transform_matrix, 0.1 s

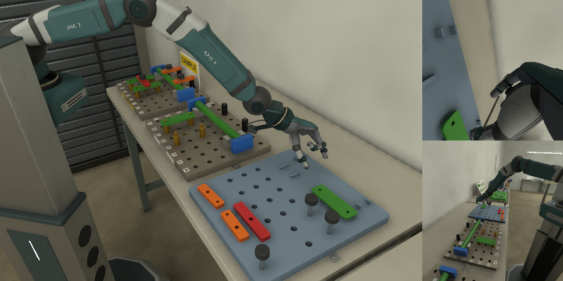R 155 -747 964, -42 -47 -78, 75 -66 -1, 38, tips 15 10 124, 15 83 125, 6 43 74. Base. Camera -637 -687 1529, 80 24 -54, 25 -97 -6
matrix: 0.513 0.749 -0.420 0.155 0.585 -0.663 -0.468 -0.747 -0.628 -0.006 -0.778 0.964; gripper: 0.038; thumb: 0.015 0.010 0.124; index: 0.015 0.083 0.125; middle: 0.006 0.043 0.074
base: 0.000 0.000 0.000

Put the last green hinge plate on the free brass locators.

matrix: 0.514 0.750 -0.417 0.154 0.586 -0.662 -0.468 -0.747 -0.627 -0.004 -0.779 0.964; thumb: 0.015 0.011 0.124; index: 0.015 0.084 0.125
base: 0.018 0.000 -0.046
